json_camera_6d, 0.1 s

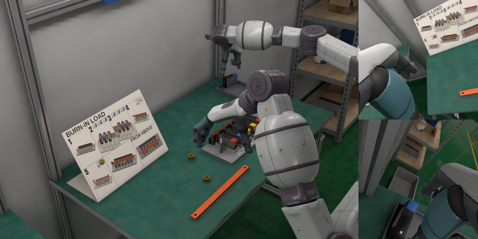R 280 -275 2391, -1 87 49, 75 -32 58, 78, tips 21 -9 153, 21 124 154, 9 54 93. L 132 71 1289, 4 84 54, 93 17 -32, 119, tips 21 14 152, 30 -130 154, 6 -130 154. Base. Camera 1176, -3 -84 -54
{"right": {"position": [0.280, -0.275, 2.391], "rotation": [-0.664, -0.373, 0.648, 0.748, -0.318, 0.582], "gripper": 0.078, "thumb": [0.021, -0.009, 0.153], "index": [0.021, 0.124, 0.154], "middle": [0.009, 0.054, 0.093]}, "left": {"position": [0.132, 0.071, 1.289], "rotation": [0.360, -0.512, 0.780, 0.932, 0.166, -0.321], "gripper": 0.119, "thumb": [0.021, 0.014, 0.152], "index": [0.030, -0.130, 0.154], "middle": [0.006, -0.130, 0.154]}, "base": [0.000, 0.000, 0.000]}

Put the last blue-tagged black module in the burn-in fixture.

{"right": {"position": [0.279, -0.277, 2.399], "rotation": [-0.652, -0.391, 0.649, 0.758, -0.315, 0.571], "gripper": 0.078, "thumb": [0.021, -0.009, 0.153], "index": [0.021, 0.124, 0.154], "middle": [0.008, 0.054, 0.093]}, "left": {"position": [0.133, 0.071, 1.288], "rotation": [0.360, -0.514, 0.779, 0.932, 0.166, -0.321], "gripper": 0.119, "thumb": [0.021, 0.014, 0.152], "index": [0.030, -0.130, 0.154], "middle": [0.006, -0.130, 0.154]}, "base": [0.000, 0.000, 0.000]}
